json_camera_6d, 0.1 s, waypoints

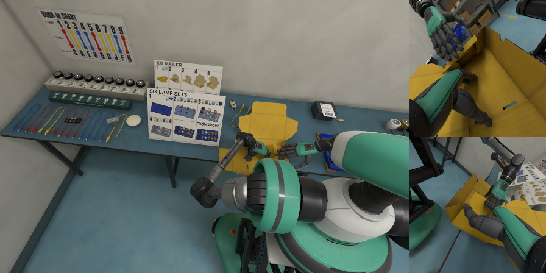R 485 129 1003, -6 58 81, -99 -12 1, 62, tips 73 71 89, 26 142 99, 5 155 100, -18 147 95, -40 123 85. L 293 123 1070, -2 52 85, -100 -4 1, 96, tips 15 12 123, 21 -106 124, 4 -106 125, -12 -107 122, -28 -105 102. Base. Camera 1746, 5 -57 -82
{"right": {"position": [0.485, 0.129, 1.003], "rotation": [-0.105, 0.808, -0.580, -0.993, -0.120, 0.011], "gripper": 0.062, "thumb": [0.073, 0.071, 0.089], "index": [0.026, 0.142, 0.099], "middle": [0.005, 0.155, 0.100], "ring": [-0.018, 0.147, 0.095], "little": [-0.040, 0.123, 0.085]}, "left": {"position": [0.293, 0.123, 1.070], "rotation": [-0.040, 0.853, -0.520, -0.999, -0.043, 0.006], "gripper": 0.096, "thumb": [0.015, 0.012, 0.123], "index": [0.021, -0.106, 0.124], "middle": [0.004, -0.106, 0.125], "ring": [-0.012, -0.107, 0.122], "little": [-0.028, -0.105, 0.102]}, "base": [0.000, 0.000, 0.000]}

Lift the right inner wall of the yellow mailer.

{"right": {"position": [0.488, 0.133, 1.010], "rotation": [-0.102, 0.811, -0.576, -0.994, -0.110, 0.022], "gripper": 0.061, "thumb": [0.073, 0.071, 0.089], "index": [0.026, 0.144, 0.096], "middle": [0.006, 0.153, 0.102], "ring": [-0.018, 0.147, 0.095], "little": [-0.040, 0.123, 0.085]}, "left": {"position": [0.292, 0.129, 1.078], "rotation": [-0.037, 0.850, -0.526, -0.998, -0.058, -0.024], "gripper": 0.096, "thumb": [0.015, 0.012, 0.123], "index": [0.020, -0.106, 0.124], "middle": [0.003, -0.110, 0.125], "ring": [-0.012, -0.106, 0.122], "little": [-0.028, -0.105, 0.102]}, "base": [0.000, 0.000, 0.000]}
